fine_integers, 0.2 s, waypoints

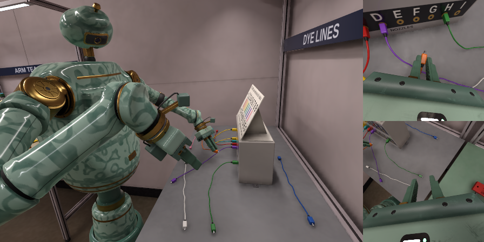R 440 -232 305, 44 44 -78, 71 -70 1, 30. L 447 334 76, 54 -28 -80, -46 -89 0, 13. Base. Camera 531 -639 528, -24 93 -28, 97 23 -8
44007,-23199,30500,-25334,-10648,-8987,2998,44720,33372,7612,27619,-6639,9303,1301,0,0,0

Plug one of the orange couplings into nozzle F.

44017,-23212,30492,-25326,-10646,-8990,2998,46681,32548,8021,28609,-4344,9693,0,20,5,0
